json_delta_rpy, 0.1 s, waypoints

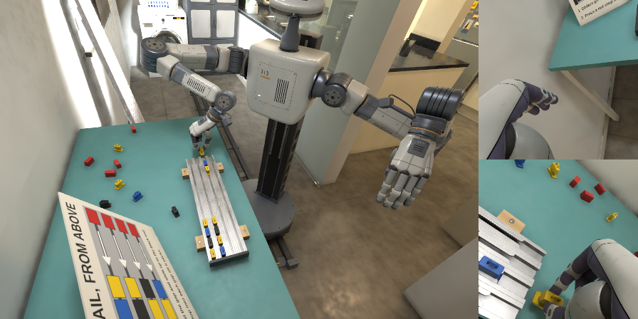R 394 -164 49, 0 0 -100, 76 -65 0, 1, tips 15 34 124, 16 55 125, 7 45 63, -10 43 56, -22 42 51. L 406 463 240, 0 0 -100, -100 0 0, 96, tips 15 12 123, 21 -106 124, 4 -106 125, -13 -107 122, -28 -104 102. Base. Camera 973 347 663, -66 -37 -66, -54 84 7

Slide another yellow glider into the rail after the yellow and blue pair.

{"right": {"position": {"x": 9.7, "y": 12.3, "z": -4.5}, "rotation": {"roll": 0.1, "pitch": -0.1, "yaw": -0.1}, "grip": 0.00, "thumb": {"thumb_x": 1.1, "thumb_y": 11.9, "thumb_z": -4.1}, "index": {"index_x": 2.0, "index_y": -12.0, "index_z": -4.7}, "middle": {"middle_x": 0.0, "middle_y": -0.1, "middle_z": -0.2}, "ring": {"ring_x": 0.2, "ring_y": -0.5, "ring_z": 0.1}, "little": {"little_x": 0.7, "little_y": -0.9, "little_z": 0.8}}, "left": {"position": {"x": 0.1, "y": 0.0, "z": 0.0}}, "base": {"forward": 0.0, "left": -0.2, "turn_left": 0.0}}
